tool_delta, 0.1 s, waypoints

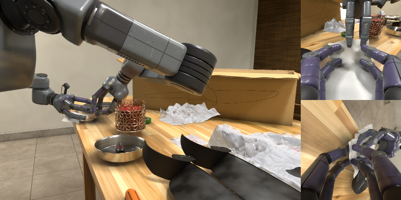R -220 245 1058, -58 79 21, -73 -62 30, 0, tips 22 -6 178, 22 12 177, -22 8 178, -22 -9 177. L -274 254 1092, 93 23 -28, -29 0 -96, 50, tips 22 35 176, 22 -34 176, -22 -34 176, -22 34 176. Camera 296, 0 18 98, 100 0 0

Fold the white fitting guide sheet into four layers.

R499500501500500500500t500526486i500465481m500464479r500534480 L497500501500500500501t500499500m500501500r500500500
